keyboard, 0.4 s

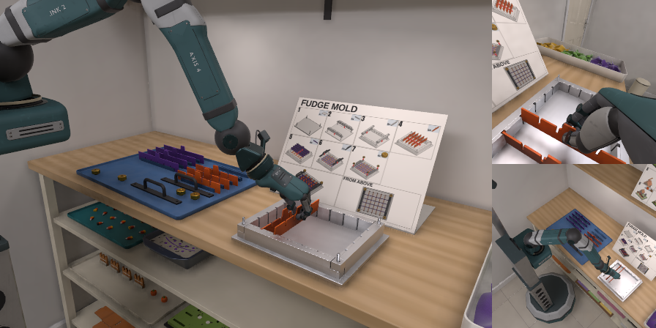R 121 396 810, 25 89 38, 79 4 -61, 0, tips 15 40 124, 24 53 126, 7 53 126. Base. Camera 1309, 0 33 95, 100 0 0

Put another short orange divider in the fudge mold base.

> f14 w1 l1 thumb 2 1 0 middle 0 -1 0
